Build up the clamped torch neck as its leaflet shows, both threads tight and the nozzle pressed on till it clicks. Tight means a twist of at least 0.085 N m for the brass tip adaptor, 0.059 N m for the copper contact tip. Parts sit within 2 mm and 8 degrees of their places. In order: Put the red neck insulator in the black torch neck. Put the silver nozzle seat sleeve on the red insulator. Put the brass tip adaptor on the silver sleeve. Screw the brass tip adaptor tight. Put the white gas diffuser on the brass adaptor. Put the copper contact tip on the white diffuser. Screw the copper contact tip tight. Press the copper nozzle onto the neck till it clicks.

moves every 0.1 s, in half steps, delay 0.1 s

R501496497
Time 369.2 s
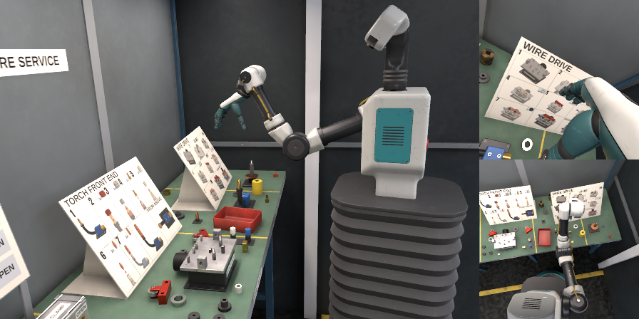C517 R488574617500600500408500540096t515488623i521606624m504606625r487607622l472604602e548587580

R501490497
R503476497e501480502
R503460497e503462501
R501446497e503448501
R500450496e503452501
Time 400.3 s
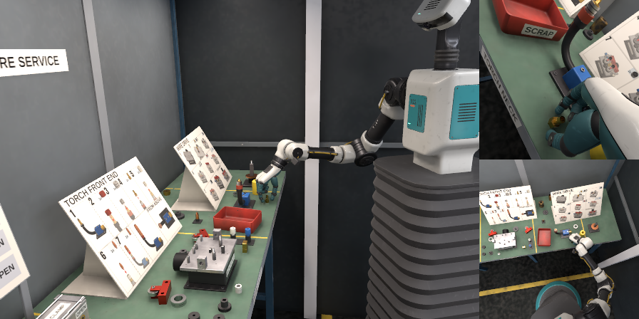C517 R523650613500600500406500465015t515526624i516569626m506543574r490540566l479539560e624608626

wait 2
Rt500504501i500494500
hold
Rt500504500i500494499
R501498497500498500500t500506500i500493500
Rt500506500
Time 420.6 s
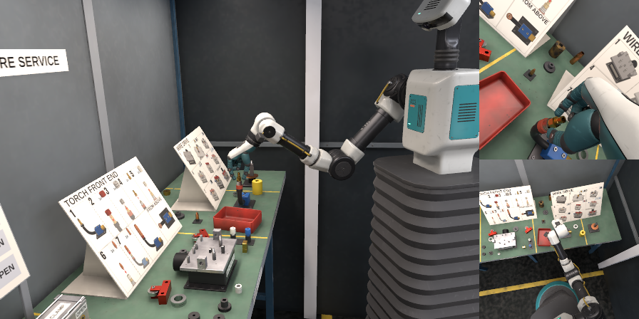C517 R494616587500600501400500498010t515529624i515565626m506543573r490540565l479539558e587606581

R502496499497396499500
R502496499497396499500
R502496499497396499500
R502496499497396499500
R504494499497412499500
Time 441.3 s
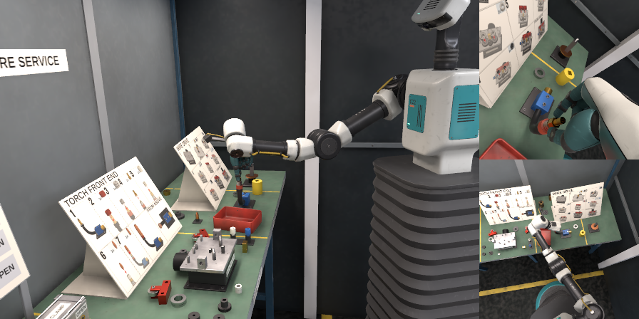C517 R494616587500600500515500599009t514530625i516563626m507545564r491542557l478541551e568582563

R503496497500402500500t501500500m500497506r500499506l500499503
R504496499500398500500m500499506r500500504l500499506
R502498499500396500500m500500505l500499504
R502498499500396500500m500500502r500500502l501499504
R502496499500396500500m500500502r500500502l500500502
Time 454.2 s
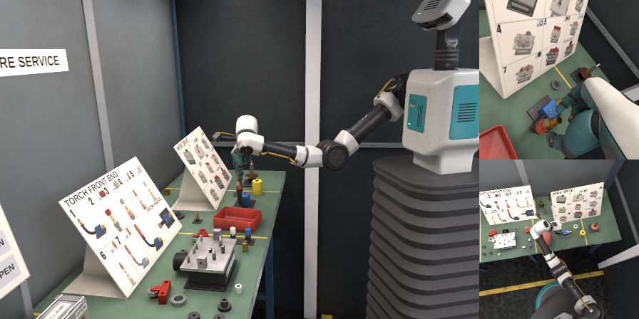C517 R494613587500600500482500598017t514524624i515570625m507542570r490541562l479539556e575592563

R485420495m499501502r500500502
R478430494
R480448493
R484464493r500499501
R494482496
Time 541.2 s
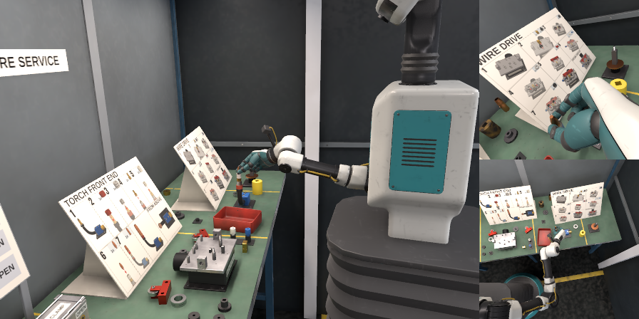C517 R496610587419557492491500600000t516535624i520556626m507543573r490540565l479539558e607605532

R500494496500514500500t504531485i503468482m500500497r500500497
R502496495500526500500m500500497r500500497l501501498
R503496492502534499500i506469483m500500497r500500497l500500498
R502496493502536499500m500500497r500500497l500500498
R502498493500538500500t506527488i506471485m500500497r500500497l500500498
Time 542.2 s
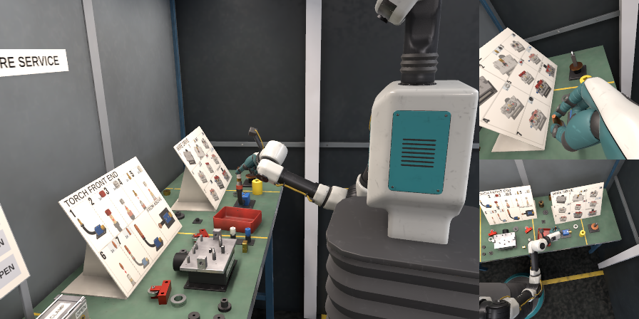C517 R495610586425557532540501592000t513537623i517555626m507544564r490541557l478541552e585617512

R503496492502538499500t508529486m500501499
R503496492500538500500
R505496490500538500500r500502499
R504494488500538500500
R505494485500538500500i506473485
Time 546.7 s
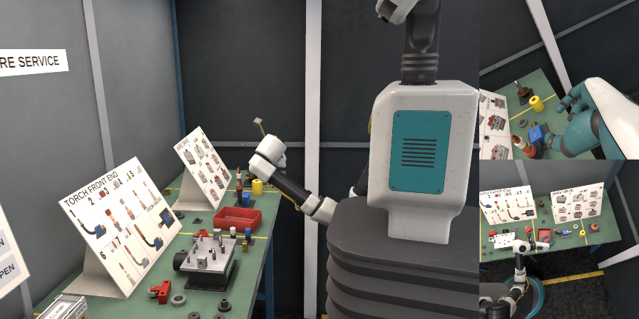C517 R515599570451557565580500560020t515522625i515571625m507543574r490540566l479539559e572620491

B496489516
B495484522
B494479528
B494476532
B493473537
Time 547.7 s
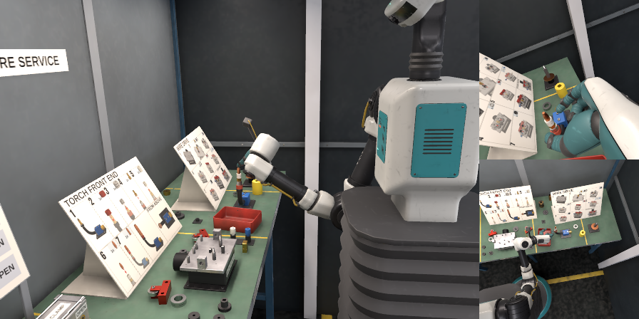C517 R499599572436557552563500578020t515522625i515571625m507543574r490540566l479539559e573620508

B489455561
B489454562
B489453564
B488452566
B488451568
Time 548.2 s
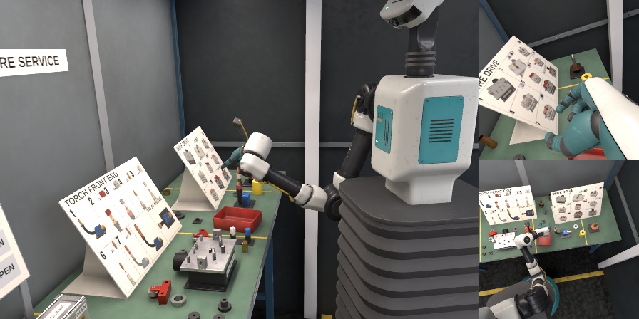C517 R483599571426557536544500590020t515522625i515571625m507543574r490540566l479539559e570620525

B488450569
B488450568
B488450567
B488451566
B488452566
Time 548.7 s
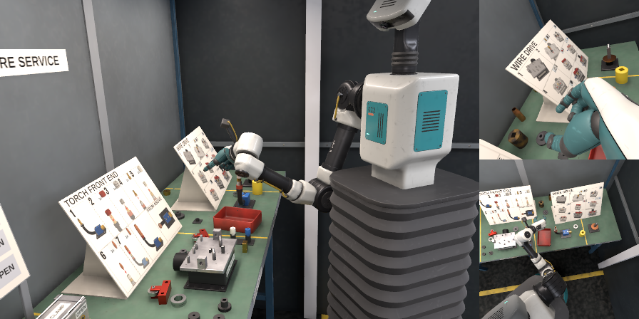C517 R467598565420557516520500598020t515522625i515571625m507543574r490540566l479539559e563620542

B489454563
B489455561
B489457558
B489460556
B490462553
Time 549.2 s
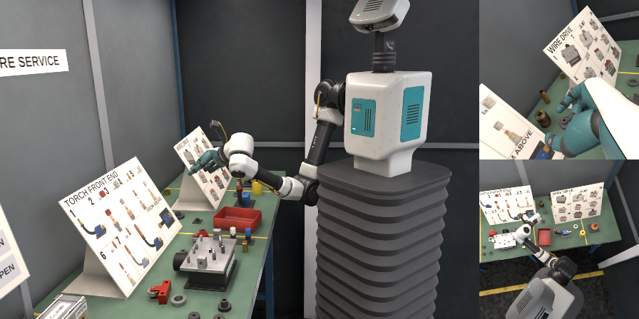C517 R454599557418557498497500600020t515522625i515571625m507543574r490540566l479539559e553620556

B491465548
B492468544
B492471539
B493475535
B494479529
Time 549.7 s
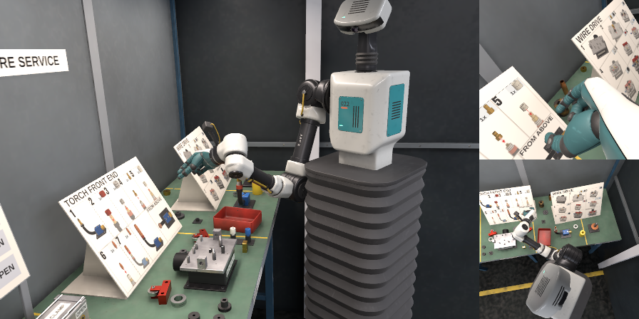C517 R446599549420557484481500598020t515522625i515571625m507543574r490540566l479539559e543620564

B495482524
B496487518
B498491513
B499495507
hold
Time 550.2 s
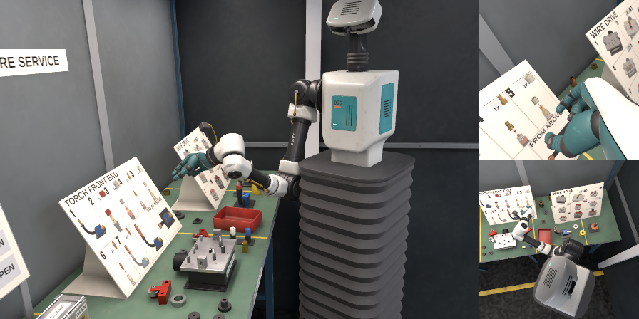C517 R443599545421557479474500597020t515522625i515571625m507543574r490540566l479539559e538620568

hold
hold
hold
hold
R504484509501498497500
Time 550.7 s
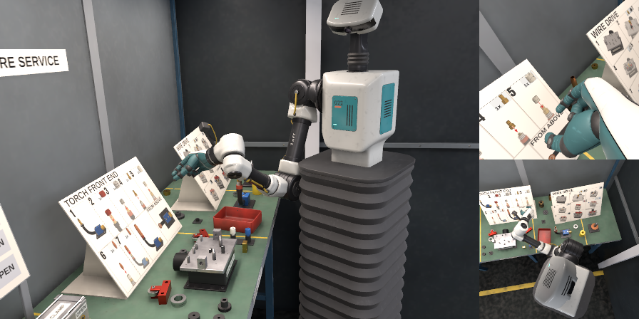C517 R443599544421557478474500596020t515522625i515571625m507543574r490540566l479539559e537620568

R509472522503494492500
R514478546508488486500
R516498567509482479500
R510510580511478474500
R499514580513478473500
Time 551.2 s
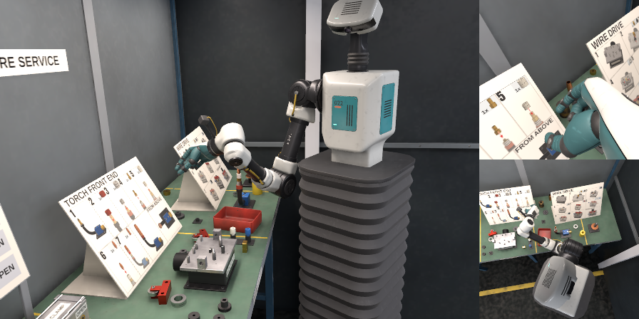C517 R445597555430567474464499593020t515522625i515571625m507543574r490540566l479539559e532621578

R483516567513480473500
R471518552513484473500
R455520544513486473500
R436526538515488473500
R418528532516488470500
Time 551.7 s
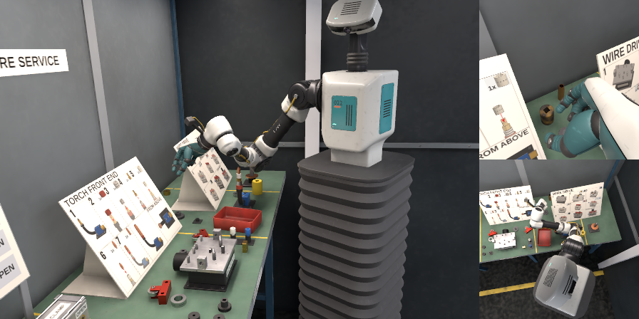C517 R438603571452584474450498586020t515522625i515571625m507543574r490540566l479539559e514606617

R410530527515490473500
R409530531515494473500
R413532541515496473500
R428530556515502473500
R442530570516506474500
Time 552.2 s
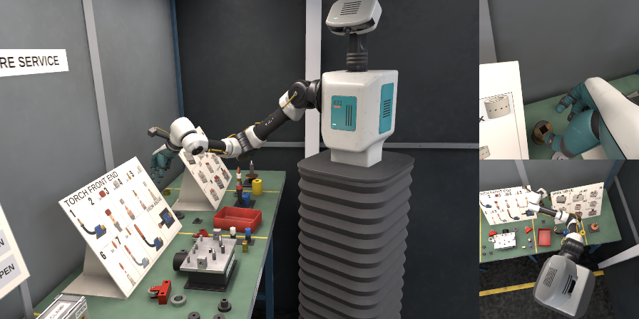C517 R417612581477596483444501583020t515522625i515571625m507543574r490540566l479539559e501594618

R457528581516510474500
R468526588515512477500
R478534582513512480500
R485550566513510484500
R491556542509506490500
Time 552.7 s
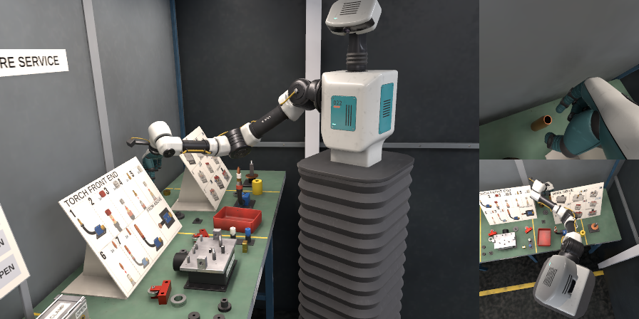C517 R407621602497600497453502588020t515522625i515571625m507543574r490540566l479539559e495590613

R496550517505502496500
R503532501
hold
hold
hold
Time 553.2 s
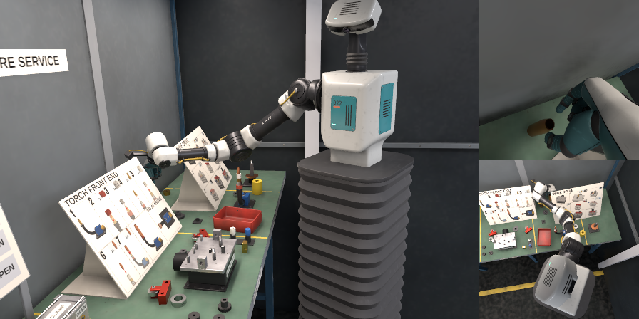C517 R406630606500600500454500589020t515522625i515571625m507543574r490540566l479539559e495592609

R502500499
R502512499
R502524499
R504530499
R504526499
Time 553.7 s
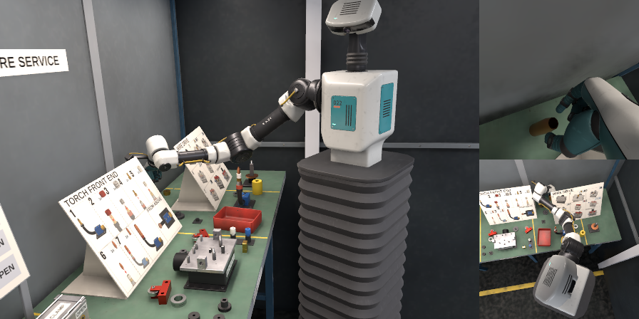C517 R406634606500600500454500589020t515522625i515571625m507543574r490540566l479539559e496593608

R504514499
hold
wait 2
Rt500506500i500496500
hold
Rt500506500i500496500
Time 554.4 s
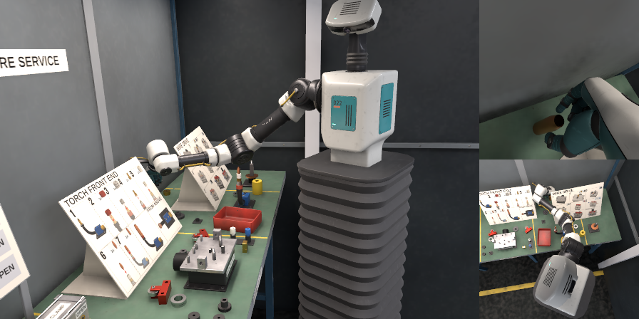C517 R406637606500600500454500589019t515523625i515571625m507543574r490540566l479539559e497594607

Rt500505500i500496500
Rt500505500i500496500
R502496499500498500500t500505500i500496500
Rt500501499i500496500
R503494501t500504498i500496499
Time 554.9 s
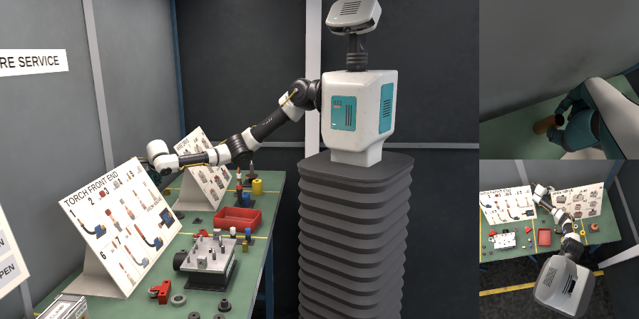C517 R406637606500600500454500589009t515531625i515565625m507543574r490540566l479539559e497594607

R504474500t501511496i502490497m500500498r500500498l500501498
R504448499t502519494i503484494m500500497r500500497l501500497
R502416499t502519494i503483494m500500497l501500497
R504392499500498500500m500500497r500500497l501500497
R508380493500494500500m500500497r500500497
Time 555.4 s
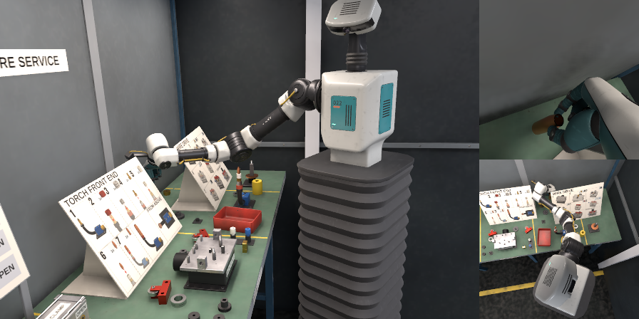C517 R406629606500600500453500588006t515533624i516563625m507543571r490540563l479539557e495592609

R514380486500490500500m500500497l500500498
R520384479500484500500m500500497r500500497l500500498
R528392472500478500500
R535406463499470498500m500500497r500501497l500501498
R539420457499464498500
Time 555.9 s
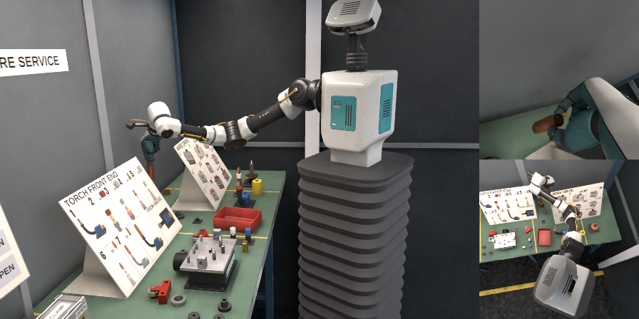C517 R409600602499600500444500583006t515533624i516563625m507543567r490540559l479539554e491581617

R539434450500460500500
R537448447500460500500m500501498r500501498l500501499
R531460443499460498500
R523466437499460498500
R514472432497460499500r499502499l500501499
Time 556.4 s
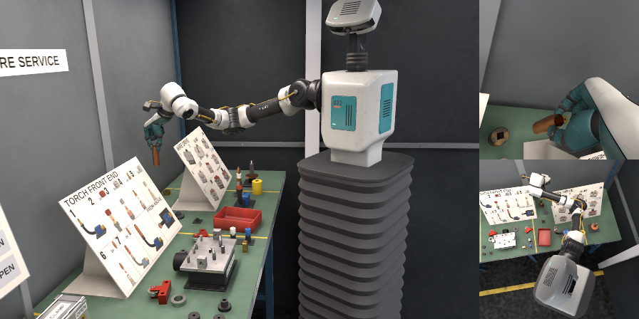C517 R418585590500600501420499559006t515533624i516563625m507544564r490541557l478541552e491570628

R506480429499460498500
R499486425500460500500
R493490421500460500500
R488494421500460500500
R488496421500460500500
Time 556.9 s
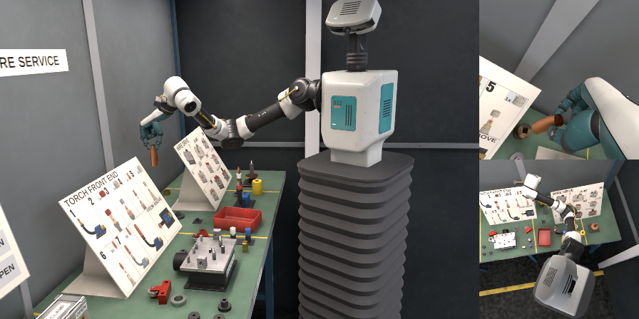C517 R419581573500600500404500528006t515533624i516563625m507544563r490543556l478542551e489582610

R486498422501460502500
R486496422499460503500
R491498417498462501500
R500500412500464500500
R518504403501470502500
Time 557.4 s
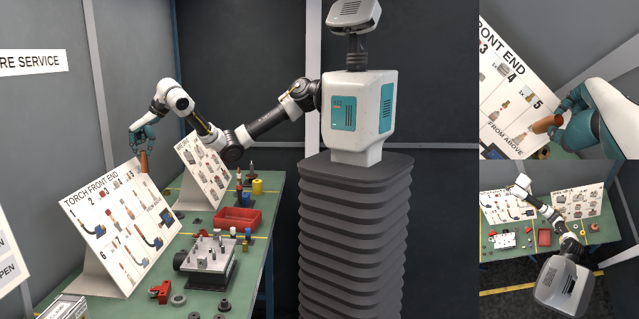C517 R416581552501600500400501493006t515533624i516563625m507544563r490543556l478542551e488587588

R537508397501478502500
R555512399
R565516403498500501500
R574518409498508501500
R577524416500512500500
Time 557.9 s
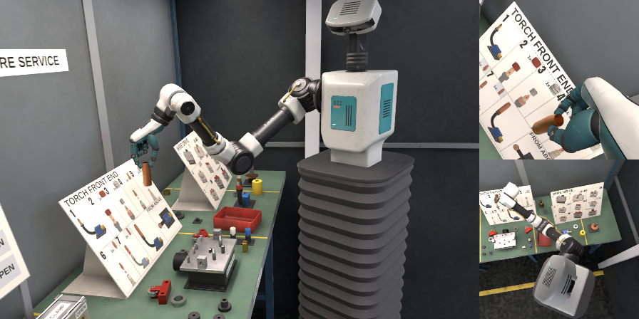C517 R425584527500600500403500478006t515533624i516563625m507544563r490543556l478542551e496592563

R573540424500512500500
R564560432500510500500
R547580451
R530586471500504500500
R515574488
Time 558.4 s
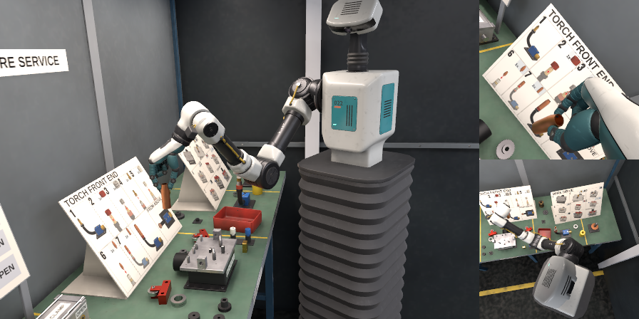C517 R441597509500600500401500486006t515533624i516563625m507544563r490543556l478542551e515601546

R507552497
R503524501500500500500
Rt503517494
hold
hold
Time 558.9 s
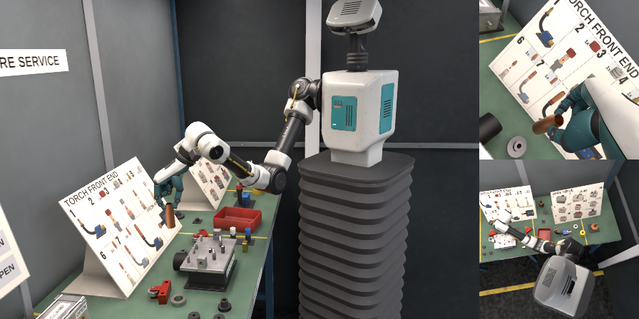C517 R443610507500600500401500487006t515533624i516563625m507544563r490543556l478542551e521606548

R504496499
B497499499
B489496495
B478492490
B467488486
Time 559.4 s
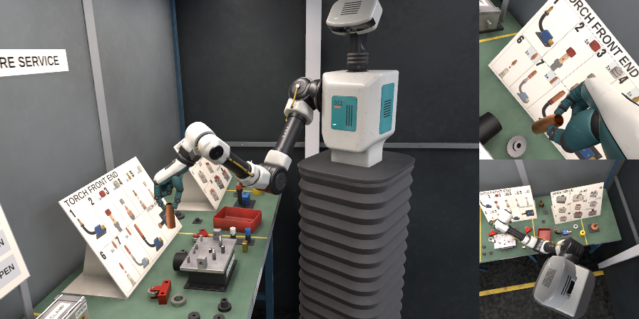C517 R443610509500600500401500488006t516533624i516563625m507544563r490543556l478542551e522606551

B458485482
B451484479
B447482476
B447482476
B450483478
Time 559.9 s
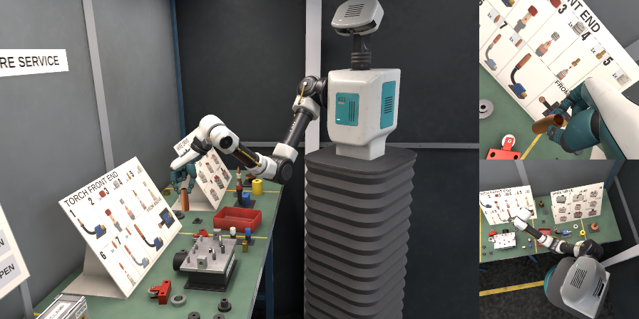C517 R451609542500600500400500495006t516533624i516563625m507544563r490543556l478542551e532606577

B453484480
B462487483
B471490487
B482494492
hold
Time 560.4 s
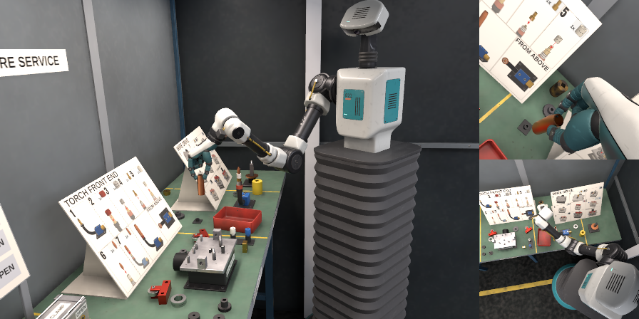C517 R461609574500600499400500501006t516533624i516563625m507544563r490543556l478542551e543606602

hold
hold
hold
R505494507
hold
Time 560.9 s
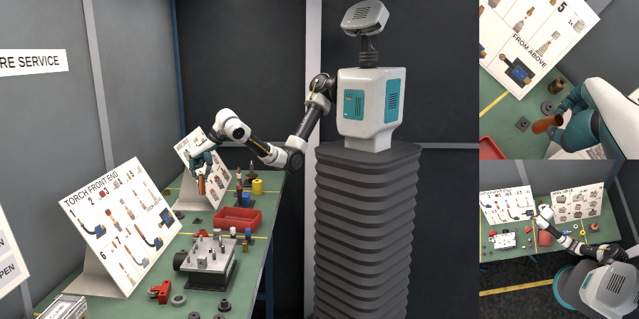C517 R460610574500600500400500502006t516533624i516563625m507544563r490543556l478542551e544606604

R506494504500500500500
hold
R500496496
hold
hold
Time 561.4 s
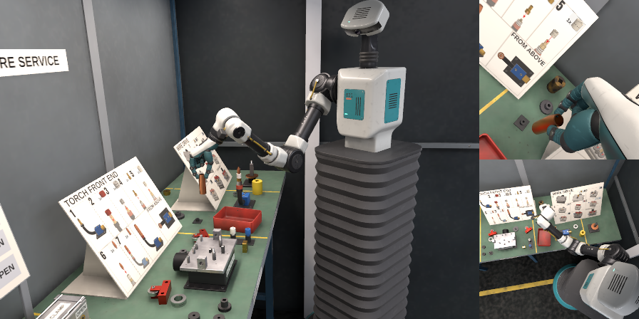C517 R461610575500600500400500502006t516533624i516563625m507544563r490543556l478542551e544606604

R505480502t501517495
R505456502500498500500
R510434503500490500500
R514422503500478500500
R519438505500468500500
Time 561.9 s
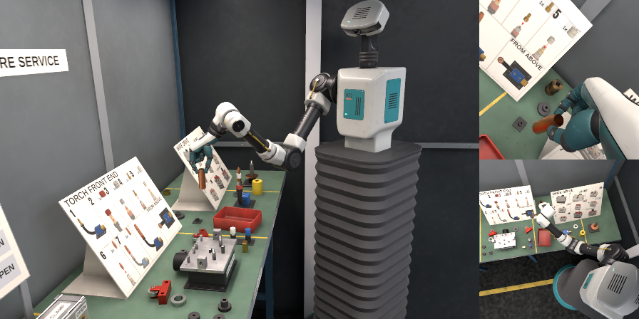C517 R461603575500600500400500499006t516533624i516563625m507544563r490543556l478542551e542604603

R522460506500462500500
R526480507500460500500
R524486508500460500500
R524488506500460500500
R524488506500460500500
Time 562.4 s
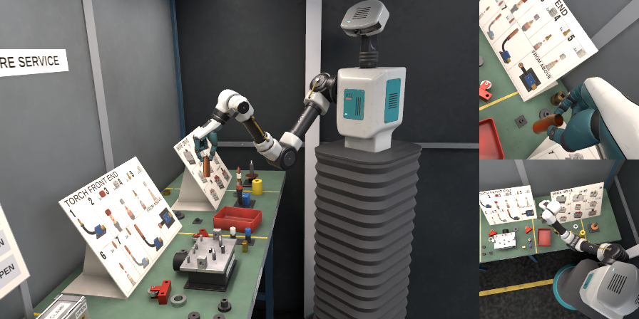C517 R466594577500600500405500468006t516533624i516563625m507544563r490543556l478542551e538603608

R526486507500460500500
R526488507499460498500
R524486506499460498500
R524486506499460498500
R524486506500460500500
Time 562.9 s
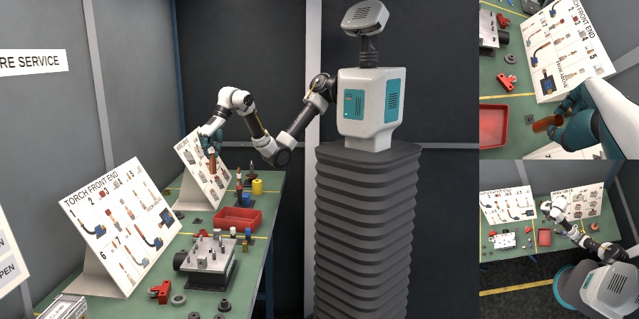C517 R472592579500600501423501437006t516533624i516563625m507544563r490543556l478542551e533604619

R526488507500460500500
R537482511499460498500
R554474517497462499500
R573466523498466501500
R586462527500474500500
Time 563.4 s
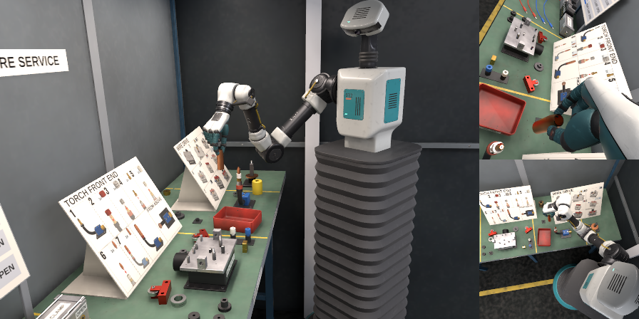C517 R480588582500600501450501414006t515533624i516563625m507544563r490543556l478542551e528601634

R573478523499484498500
R550502513499490498500
R525512503
hold
R500498496499500498500
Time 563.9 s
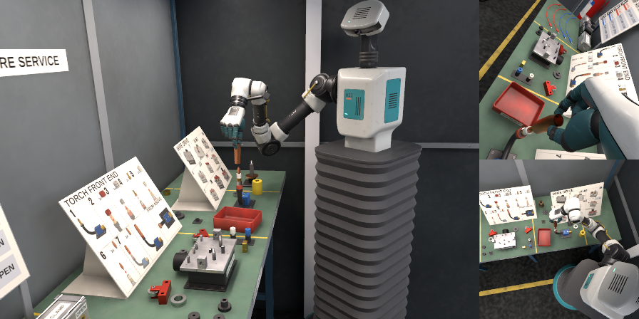C517 R494586587499600501463500407006t515533624i516563625m507544563r490543556l478542551e528599652

hold
hold
R503508497
R503520497502500499500
R503528497
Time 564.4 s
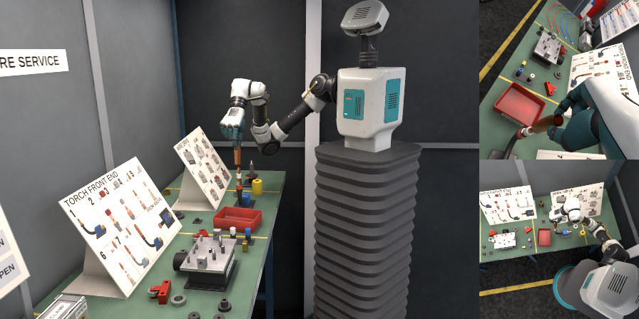C517 R494586587500600500463500407006t515533624i516563625m507544563r490543556l478542551e528599652

R503526497
R504526499
R504526499
R502520499
R503514497
